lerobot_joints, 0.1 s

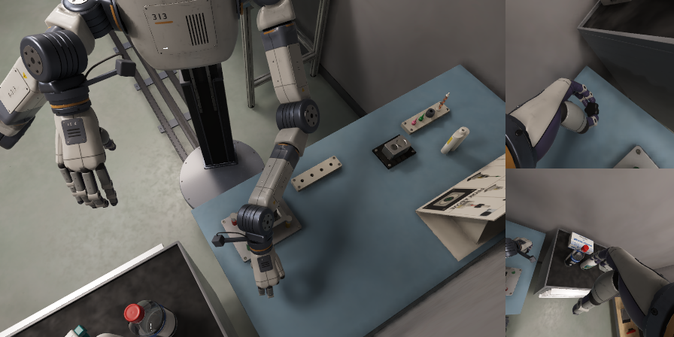R joints 86 32 -45 107 60 -115 53, 544 -154 551, 0 0 -100, 100 0 0, 96, tips 15 -12 123, 21 106 124, 4 106 125, -13 107 122, -28 104 102. L joints 44 10 -46 63 10 -63 45, 694 103 101, 1 1 -100, -99 -10 -1, 24, tips 15 -29 124, 24 -68 125, 6 -68 125, -10 -43 56, -22 -42 51. Torso joints 859. Base. Camera 907 81 1156, -47 4 -88, 15 99 -4
{"right_j1.pos": 85.5, "right_j2.pos": 32.4, "right_j3.pos": -45.1, "right_j4.pos": 106.6, "right_j5.pos": 59.7, "right_j6.pos": -115.2, "right_j7.pos": 53.4, "right_grip.pos": 100, "right_thumb_x.pos": 15.0, "right_thumb_y.pos": -12.0, "right_thumb_z.pos": 123.1, "right_index_x.pos": 21.1, "right_index_y.pos": 105.6, "right_index_z.pos": 124.2, "right_middle_x.pos": 4.0, "right_middle_y.pos": 106.2, "right_middle_z.pos": 125.3, "right_ring_x.pos": -12.5, "right_ring_y.pos": 106.7, "right_ring_z.pos": 121.6, "right_little_x.pos": -28.1, "right_little_y.pos": 104.4, "right_little_z.pos": 102.2, "left_j1.pos": 43.6, "left_j2.pos": 10.1, "left_j3.pos": -45.6, "left_j4.pos": 62.8, "left_j5.pos": 10.0, "left_j6.pos": -63.1, "left_j7.pos": 44.6, "left_grip.pos": 25, "left_thumb_x.pos": 15.1, "left_thumb_y.pos": -28.9, "left_thumb_z.pos": 123.6, "left_index_x.pos": 23.9, "left_index_y.pos": -67.9, "left_index_z.pos": 125.2, "left_middle_x.pos": 5.7, "left_middle_y.pos": -68.3, "left_middle_z.pos": 124.8, "left_ring_x.pos": -10.4, "left_ring_y.pos": -42.6, "left_ring_z.pos": 55.9, "left_little_x.pos": -21.9, "left_little_y.pos": -42.2, "left_little_z.pos": 51.0, "t1.pos": 859.0, "forward.pos": 0.0, "left.pos": 0.0, "turn_left.pos": 0.0}

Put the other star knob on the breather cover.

{"right_j1.pos": 85.5, "right_j2.pos": 32.4, "right_j3.pos": -45.1, "right_j4.pos": 106.6, "right_j5.pos": 59.7, "right_j6.pos": -115.2, "right_j7.pos": 53.4, "right_grip.pos": 100, "right_thumb_x.pos": 14.9, "right_thumb_y.pos": -11.9, "right_thumb_z.pos": 123.1, "right_index_x.pos": 21.1, "right_index_y.pos": 105.6, "right_index_z.pos": 124.3, "right_middle_x.pos": 3.9, "right_middle_y.pos": 106.2, "right_middle_z.pos": 125.3, "right_ring_x.pos": -12.6, "right_ring_y.pos": 106.7, "right_ring_z.pos": 121.6, "right_little_x.pos": -28.2, "right_little_y.pos": 104.3, "right_little_z.pos": 102.2, "left_j1.pos": 43.4, "left_j2.pos": 10.9, "left_j3.pos": -44.6, "left_j4.pos": 68.3, "left_j5.pos": 9.2, "left_j6.pos": -69.2, "left_j7.pos": 46.6, "left_grip.pos": 10, "left_thumb_x.pos": 16.5, "left_thumb_y.pos": -48.1, "left_thumb_z.pos": 117.5, "left_index_x.pos": 22.6, "left_index_y.pos": -58.2, "left_index_z.pos": 122.9, "left_middle_x.pos": 5.3, "left_middle_y.pos": -58.5, "left_middle_z.pos": 121.4, "left_ring_x.pos": -10.6, "left_ring_y.pos": -42.8, "left_ring_z.pos": 55.6, "left_little_x.pos": -21.5, "left_little_y.pos": -42.1, "left_little_z.pos": 50.9, "t1.pos": 859.0, "forward.pos": 0.0, "left.pos": -0.1, "turn_left.pos": 0.0}
